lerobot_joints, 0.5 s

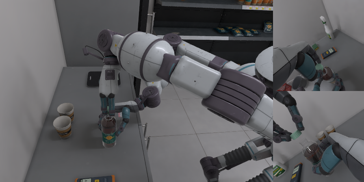R joints -43 128 71 121 16 -47 163, 816 -56 972, 46 78 -43, 86 -50 1, 60, tips 22 18 153, 30 98 154, 6 99 154. L joints 159 -1 -116 60 107 -115 138, 823 -48 1112, 1 0 -100, 0 -100 0, 25, tips 21 -34 153, 30 -79 154, 6 -79 155. Torso joints 286. Camera 815 488 1618, -15 -77 -62, -99 13 7
{"right_j1.pos": -43.1, "right_j2.pos": 128.3, "right_j3.pos": 70.8, "right_j4.pos": 121.2, "right_j5.pos": 15.7, "right_j6.pos": -47.0, "right_j7.pos": 162.9, "right_grip.pos": 50, "right_thumb_x.pos": 21.6, "right_thumb_y.pos": 18.4, "right_thumb_z.pos": 153.1, "right_index_x.pos": 30.0, "right_index_y.pos": 98.5, "right_index_z.pos": 154.2, "right_middle_x.pos": 5.8, "right_middle_y.pos": 99.0, "right_middle_z.pos": 154.1, "left_j1.pos": 158.6, "left_j2.pos": -1.3, "left_j3.pos": -116.1, "left_j4.pos": 60.1, "left_j5.pos": 106.9, "left_j6.pos": -115.2, "left_j7.pos": 137.9, "left_grip.pos": 21, "left_thumb_x.pos": 21.4, "left_thumb_y.pos": -33.9, "left_thumb_z.pos": 153.0, "left_index_x.pos": 29.7, "left_index_y.pos": -79.2, "left_index_z.pos": 154.3, "left_middle_x.pos": 5.8, "left_middle_y.pos": -79.1, "left_middle_z.pos": 155.0, "t1.pos": 285.7}

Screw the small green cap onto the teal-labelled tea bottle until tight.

{"right_j1.pos": -43.1, "right_j2.pos": 128.3, "right_j3.pos": 70.8, "right_j4.pos": 121.2, "right_j5.pos": 15.7, "right_j6.pos": -46.9, "right_j7.pos": 162.9, "right_grip.pos": 38, "right_thumb_x.pos": 21.7, "right_thumb_y.pos": 33.0, "right_thumb_z.pos": 151.2, "right_index_x.pos": 29.8, "right_index_y.pos": 89.6, "right_index_z.pos": 153.3, "right_middle_x.pos": 6.0, "right_middle_y.pos": 93.2, "right_middle_z.pos": 153.2, "left_j1.pos": 158.5, "left_j2.pos": -2.5, "left_j3.pos": -117.7, "left_j4.pos": 58.5, "left_j5.pos": 108.1, "left_j6.pos": -115.4, "left_j7.pos": 136.5, "left_grip.pos": 8, "left_thumb_x.pos": 21.5, "left_thumb_y.pos": -43.2, "left_thumb_z.pos": 150.9, "left_index_x.pos": 29.4, "left_index_y.pos": -73.9, "left_index_z.pos": 153.1, "left_middle_x.pos": 6.3, "left_middle_y.pos": -73.9, "left_middle_z.pos": 153.4, "t1.pos": 285.1}
